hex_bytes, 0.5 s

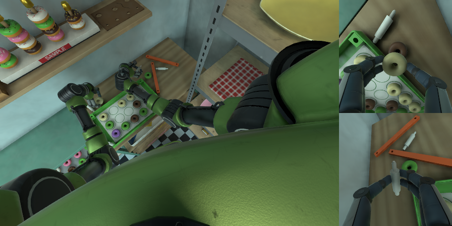R -209 755 571, 36 72 58, 62 28 -73, 10, tips 0 -14 144, 12 13 146, -12 14 146. L -450 780 358, 0 100 0, 5 0 100, 46, tips 0 31 145, 12 -32 147, -12 -32 146. Base. Camera 848, 0 94 33, 100 0 0

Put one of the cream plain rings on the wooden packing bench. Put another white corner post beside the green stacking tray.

80B7748A56284F9AA7FF98008008008008008008008008009D08FC803800800800C2A8008118098007F28038007F3800800800800
